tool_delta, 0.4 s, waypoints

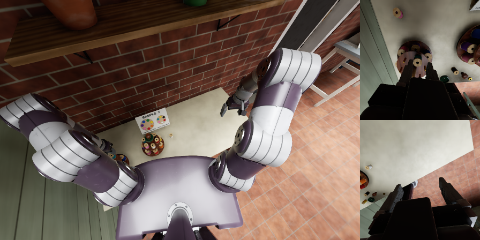R 296 611 407, 0 100 0, 100 0 10, 94. L -428 769 218, 0 100 0, 99 0 16, 35. Base. Camera 1743, 0 86 51, 100 0 0

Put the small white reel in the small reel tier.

R500501500500500500500 L558557492500500500504 B500500500
